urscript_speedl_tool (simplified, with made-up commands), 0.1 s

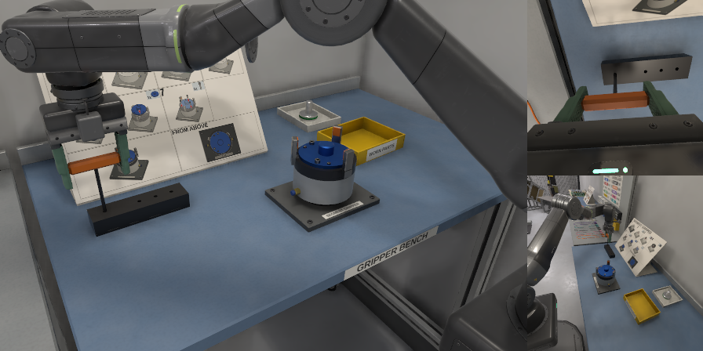R -266 353 598, 0 100 0, 85 0 53, 79. Base. Camera 459, 1 51 86, 100 -1 0

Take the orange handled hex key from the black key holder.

speedl(in_tool([-0.003, 0.002, -0.071, 0.00, 0.00, 0.00]), a=5)
rq_move(94)
set_base([0.000, 0.000, 0.00])
